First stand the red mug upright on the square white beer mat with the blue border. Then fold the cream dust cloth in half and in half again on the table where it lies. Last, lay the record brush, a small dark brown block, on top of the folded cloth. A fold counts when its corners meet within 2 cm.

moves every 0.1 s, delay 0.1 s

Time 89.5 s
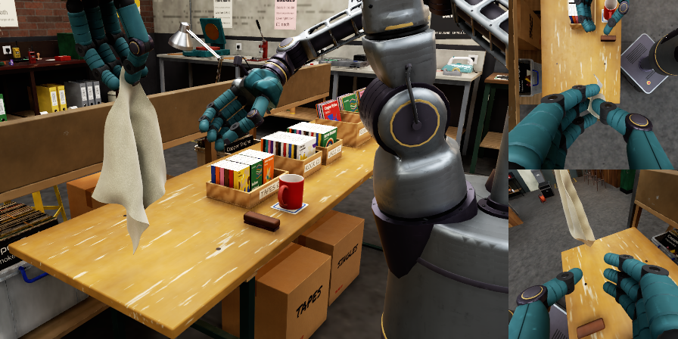C519 R480577535444557440435515575046t500461732i537535735m500536735r463535734e627482559 L436528477514597522583501445000t500511731i537502732m500484737r463497732e532425434

R497516498506485507500
R497514497506485507500 L502498499
R498508497504491505500
hold
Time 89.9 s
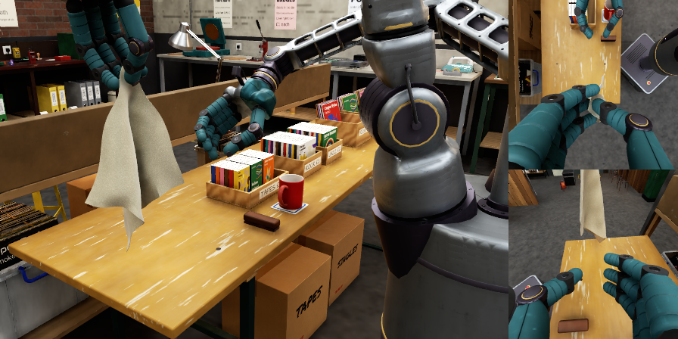C519 R478584534453557432418502558046t500461732i537535735m500536735r463535734e619494561 L436528478514597522583501445000t500511731i537502732m500484737r463497732e532425434

R502499500
L502498499499501500500
R502499499500500500500
R501498499 L501498500500500500500
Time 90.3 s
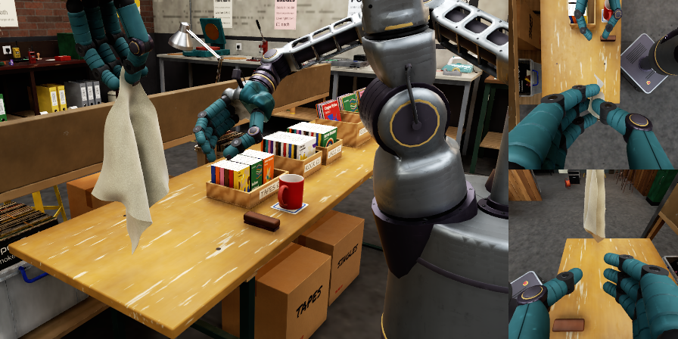C519 R478585534454557432417500556046t500461732i537535735m500536735r463535734e618495561 L436528477514597522583500444000t500511731i537502732m500484737r463497732e531425434

hold
hold
L502498498
hold
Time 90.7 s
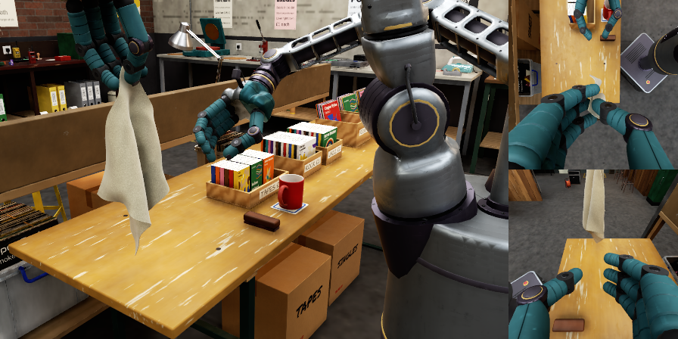C519 R478585534454557432417500556046t500461732i537535735m500536735r463535734e618495561 L436528478514597522583500444000t500511731i537502732m500484737r463497732e531425434

hold
hold
hold
hold
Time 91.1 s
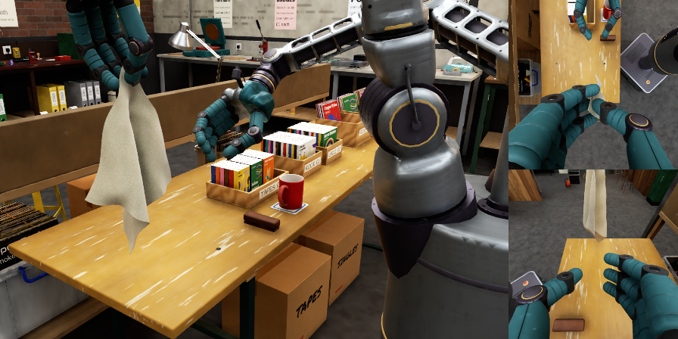C519 R478585534454557432417500556046t500461732i537535735m500536735r463535734e618495561 L436529477514597522583500444000t500511731i537502732m500484737r463497732e531425434

hold
hold
hold
hold
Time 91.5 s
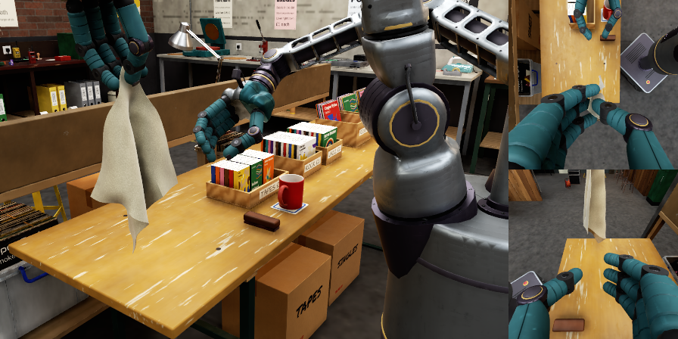C519 R478585534454557432417500556046t500461732i537535735m500536735r463535734e618495561 L436529477514597522583500444000t500511731i537502732m500484737r463497732e531425434

hold
hold
hold
hold
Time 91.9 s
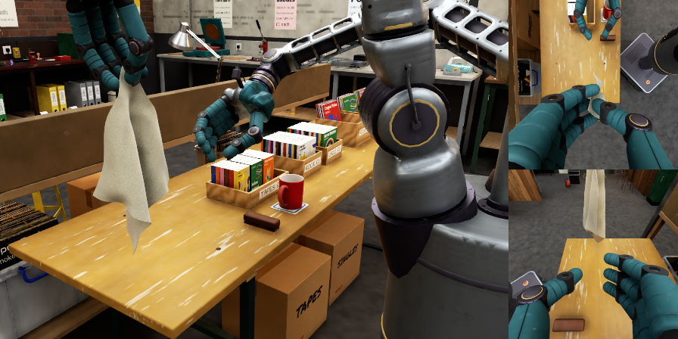C519 R478585534454557432417500556046t500461732i537535735m500536735r463535734e618495561 L436529477514597522583500444000t500511731i537502732m500484737r463497732e531425434

hold
hold
hold
hold
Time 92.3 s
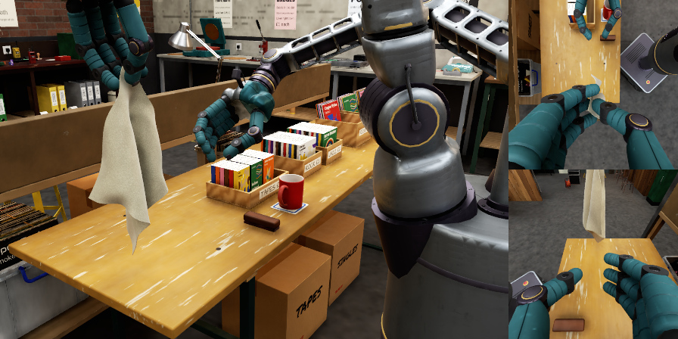C519 R478585534454557432417500556046t500461732i537535735m500536735r463535734e618495561 L436529477514597522583500444000t500511731i537502732m500484737r463497732e531425434

hold
hold
hold
hold
